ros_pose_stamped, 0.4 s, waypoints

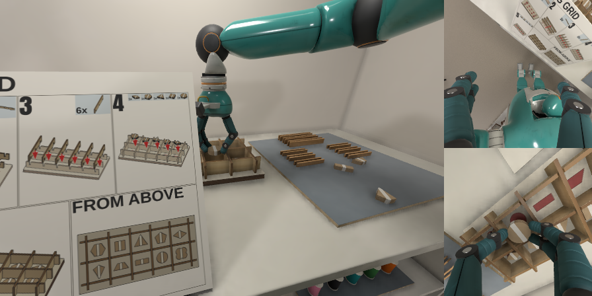R 456 -332 83, 0 0 -100, 93 38 0, 32, tips 0 -24 146, 12 25 147, -12 24 147. L 338 154 454, 0 0 -100, 0 -100 0, 126, tips 0 75 145, 12 -74 147, -12 -74 147. Base. Head -46 25. Camera 171 -66 262, 63 -65 -42, -72 -70 0
right_pose: {position: {x: 0.4558, y: -0.3318, z: 0.0827}, orientation: {x: -0.557, y: -0.830, z: 0.001, w: 0.001}}
right_gripper: {position: 0.0317}
right_thumb: {thumb_x: 0.0000, thumb_y: -0.0244, thumb_z: 0.1456}
right_index: {index_x: 0.0115, index_y: 0.0246, index_z: 0.1466}
right_middle: {middle_x: -0.0115, middle_y: 0.0242, middle_z: 0.1467}
left_pose: {position: {x: 0.3383, y: 0.1540, z: 0.4543}, orientation: {x: -1.000, y: 0.000, z: 0.000, w: 0.001}}
left_gripper: {position: 0.1261}
left_thumb: {thumb_x: 0.0000, thumb_y: 0.0751, thumb_z: 0.1454}
left_index: {index_x: 0.0115, index_y: -0.0741, index_z: 0.1465}
left_middle: {middle_x: -0.0115, middle_y: -0.0741, middle_z: 0.1465}
base: {forward: 0.0000, left: 0.0000, turn_left: 0.000}
head: {pan: -0.798, tilt: 0.438}

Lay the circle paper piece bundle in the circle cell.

right_pose: {position: {x: 0.4556, y: -0.3319, z: 0.0796}, orientation: {x: -0.554, y: -0.833, z: 0.001, w: 0.000}}
right_gripper: {position: 0.0167}
right_thumb: {thumb_x: 0.0000, thumb_y: -0.0201, thumb_z: 0.1444}
right_index: {index_x: 0.0115, index_y: 0.0214, index_z: 0.1458}
right_middle: {middle_x: -0.0115, middle_y: 0.0211, middle_z: 0.1461}
left_pose: {position: {x: 0.3383, y: 0.1540, z: 0.4542}, orientation: {x: -1.000, y: 0.000, z: 0.000, w: 0.001}}
base: {forward: -0.0001, left: 0.0000, turn_left: 0.000}
head: {pan: -0.797, tilt: 0.437}
